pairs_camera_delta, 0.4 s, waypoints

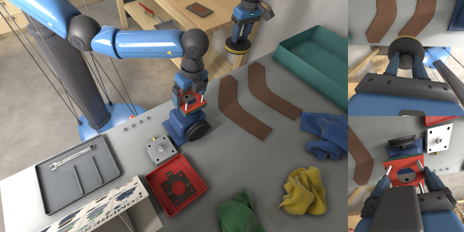R 53 -61 704, 0 57 82, -85 43 -30, 92. L 265 -315 804, 0 57 82, -93 31 -21, 36. Base. Camera 1589, 0 -57 -82

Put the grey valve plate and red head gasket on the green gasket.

R: position x=+0 y=+3 z=+4 rotation rx=-0.5 ry=+0.0 rz=+0.0 grip=-10 | L: position x=-1 y=+0 z=-1 rotation rx=+0.2 ry=-0.1 rz=+0.0 grip=-36
